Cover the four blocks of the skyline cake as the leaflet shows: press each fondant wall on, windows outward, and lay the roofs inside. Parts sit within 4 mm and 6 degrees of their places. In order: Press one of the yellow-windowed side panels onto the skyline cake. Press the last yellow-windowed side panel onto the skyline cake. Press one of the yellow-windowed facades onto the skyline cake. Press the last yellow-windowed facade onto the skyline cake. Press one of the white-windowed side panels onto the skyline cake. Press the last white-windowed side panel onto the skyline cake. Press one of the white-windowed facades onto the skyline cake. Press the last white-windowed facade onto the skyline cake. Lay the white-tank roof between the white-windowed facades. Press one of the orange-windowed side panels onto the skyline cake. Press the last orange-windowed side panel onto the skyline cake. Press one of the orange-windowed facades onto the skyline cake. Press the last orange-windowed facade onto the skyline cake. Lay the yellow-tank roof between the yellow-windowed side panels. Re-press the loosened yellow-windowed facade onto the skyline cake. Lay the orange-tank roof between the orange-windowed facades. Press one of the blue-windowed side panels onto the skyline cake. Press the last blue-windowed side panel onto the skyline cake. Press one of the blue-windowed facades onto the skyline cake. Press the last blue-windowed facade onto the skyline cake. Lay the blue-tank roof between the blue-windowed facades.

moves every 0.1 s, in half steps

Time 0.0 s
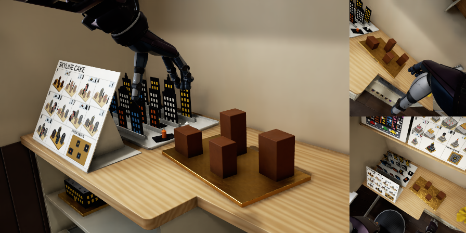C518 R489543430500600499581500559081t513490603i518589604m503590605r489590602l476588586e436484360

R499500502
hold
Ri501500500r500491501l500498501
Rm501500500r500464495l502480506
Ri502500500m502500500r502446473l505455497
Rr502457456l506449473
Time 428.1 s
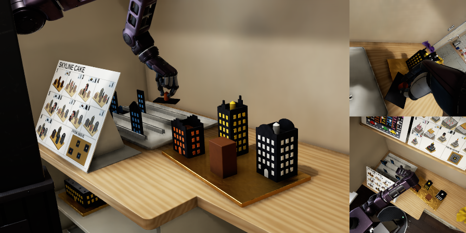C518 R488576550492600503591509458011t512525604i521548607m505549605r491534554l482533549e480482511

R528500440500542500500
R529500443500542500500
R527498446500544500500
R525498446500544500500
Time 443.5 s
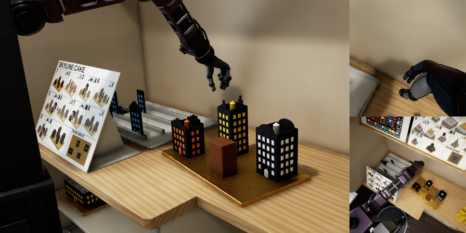C518 R529581577500600499589500546022t513522605i520556606m505557605r491534555l482533550e478493526

R493498497
hold
hold
hold
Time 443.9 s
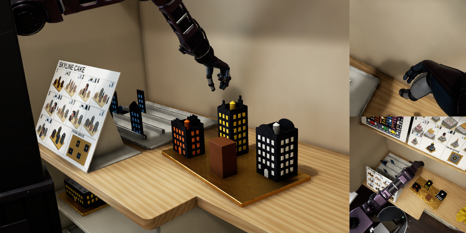C518 R529581577500600499589500545022t513522605i520556606m505557605r491534555l482533550e478492526

B503502502
B512506508
B524513517
B536520526
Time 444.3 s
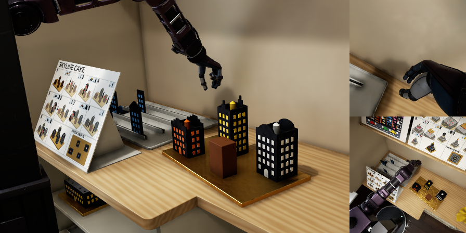C518 R520581586500600500587501549022t513522605i520556606m505557605r491534555l482533550e472492531

R486498506 B545525532
B552528537
B554529538
B552529537
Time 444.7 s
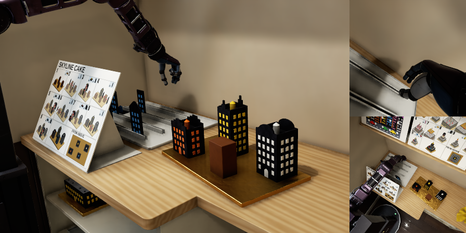C518 R483581614500600499582500558022t513522605i520556606m505557605r491534555l482533550e445492553

B547526534
B538521528
B529516520
B516509511
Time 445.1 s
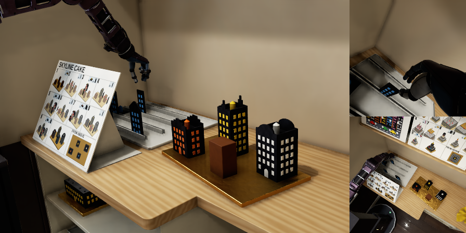C518 R457581631501600499577500563022t513522605i520556606m505557605r491534555l482533550e420492569

hold
hold
hold
hold
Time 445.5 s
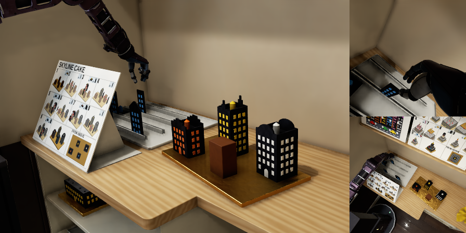C518 R458581631500600499577501564022t513522605i520556606m505557605r491534555l482533550e418492570

hold
hold
hold
hold
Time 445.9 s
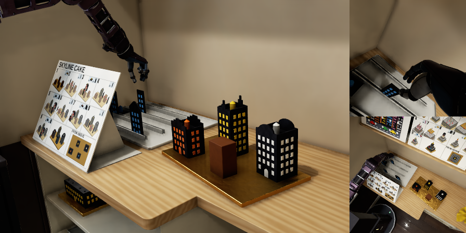C518 R457581631500600499577500564022t513522605i520556606m505557605r491534555l482533550e418492570

hold
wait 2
R496520499
R496540499
R496552499
